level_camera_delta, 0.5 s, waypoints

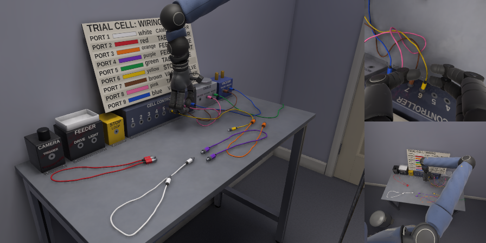R 15 432 1079, 11 98 19, -47 22 -86, 18, tips 0 -21 158, 15 19 160, -15 19 160. Camera 505, 0 41 91, 100 0 0

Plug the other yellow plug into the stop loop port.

R589497476486419502501t500500500i500500500m500501500
